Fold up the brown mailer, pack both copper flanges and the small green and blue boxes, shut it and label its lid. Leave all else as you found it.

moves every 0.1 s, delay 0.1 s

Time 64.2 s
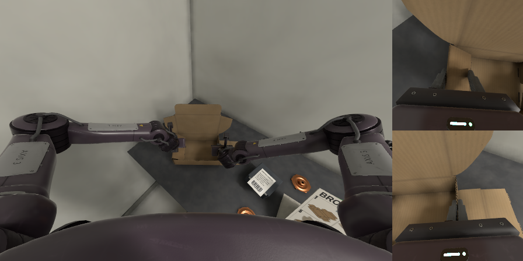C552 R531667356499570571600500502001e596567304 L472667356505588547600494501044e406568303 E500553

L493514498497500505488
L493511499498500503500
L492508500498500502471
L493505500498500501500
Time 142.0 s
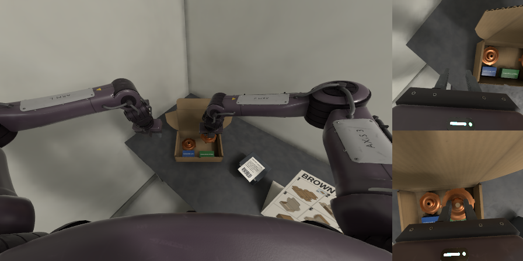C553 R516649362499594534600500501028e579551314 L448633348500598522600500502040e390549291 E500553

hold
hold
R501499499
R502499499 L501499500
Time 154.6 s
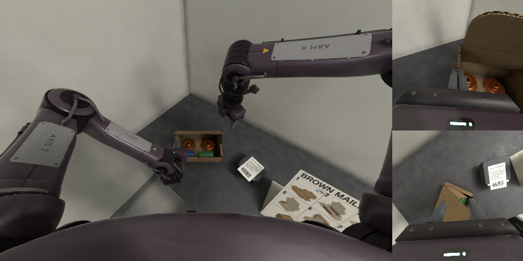C553 R528609351507599509538506408056e581517305 L473645347495538592600494508002e420557311 E500553

R443502497494528507500e458509518
R444506495494526507500e461513516
R465514496496517504500e475514511
R490522497e492514507
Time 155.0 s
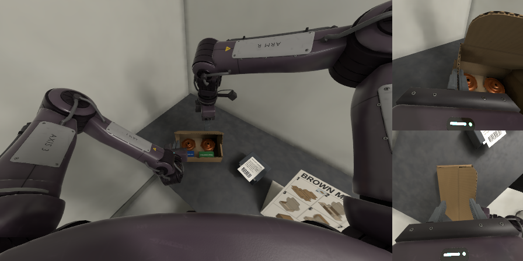C553 R506613349500600499503499400056e566521310 L474645347495538592600494508002e421557311 E500553

R501523491
R501520486
R501521485
R501524488
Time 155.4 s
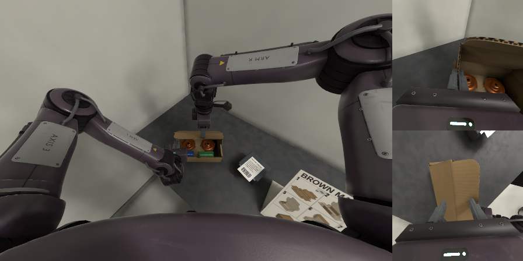C553 R506622345500600499502499400055e567525312 L473645347495538592600494508002e421557311 E500553

R501524494
R501521500
R501517504
R502514506
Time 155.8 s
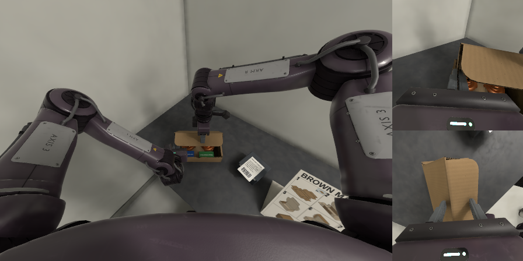C553 R506630345500600499502499400056e566530314 L473645347495539592600494508002e421557311 E500553

R502505502
R502496497501500500500
R502486494
R502480493e503488496 L500498499500500500523
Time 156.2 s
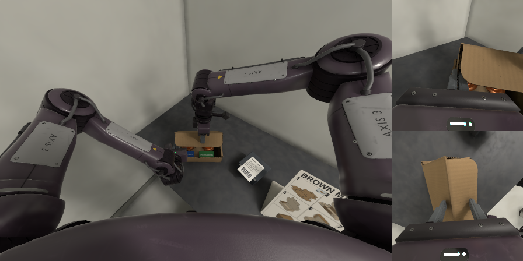C553 R506629345500600499502499400056e567530314 L473645347495539592600494508002e421557311 E500553

R502485495e501490497
hold
hold
hold
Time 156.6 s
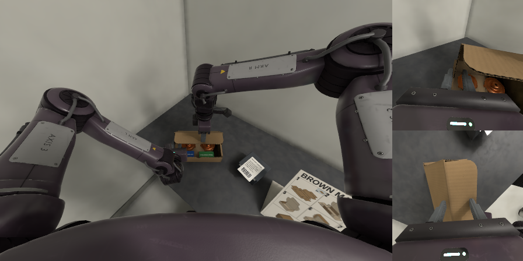C553 R506625344500600499502499400056e568527313 L473645347495539592600494508025e420556311 E500553

L501500499
hold
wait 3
L501499491
L501498480500499500500e494506498
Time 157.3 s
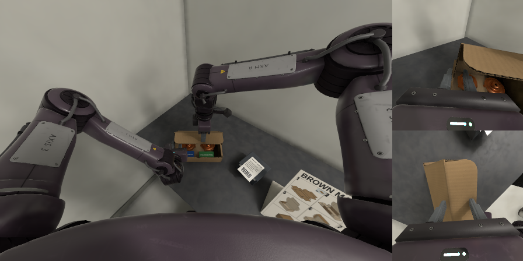C553 R506625344500600499502499400056e568527313 L473645346495539592600494508025e420557311 E500553

L502498473e494510497
L502498470
L490498476493501505500
L473500483484502511500
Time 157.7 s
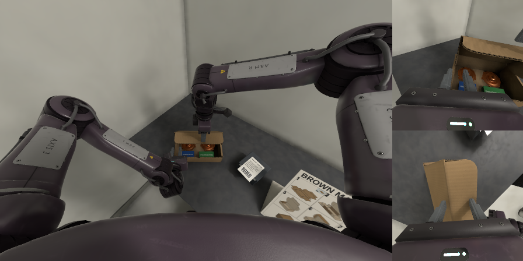C553 R506625344500600499502499400056e567527313 L472644335493543590600498508025e414561308 E500553

L465501489481502512520
L471500496484501508500
L480500501488501504500
L485501501490501503500
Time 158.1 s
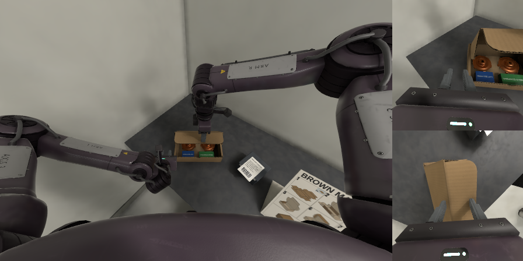C553 R507625344500600499502499400056e568527313 L460645332489563577599512505029e392564292 E500553

L485500502490501503500e470526456
L485500509491501502500e477530456
L486500517492500499500e490523472
L489500522492500497500e499514488
